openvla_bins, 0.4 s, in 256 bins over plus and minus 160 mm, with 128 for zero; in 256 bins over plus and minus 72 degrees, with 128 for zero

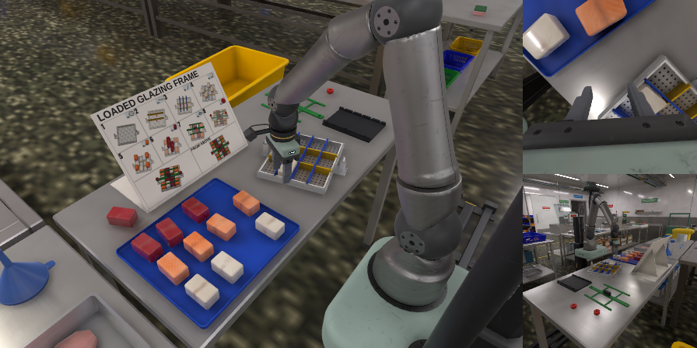R 55 -6 1005, 1 76 65, -38 -60 70, 53. Base. Camera 749, -1 -76 -65

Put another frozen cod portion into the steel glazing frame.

122 141 111 129 149 146 122 128 128 128
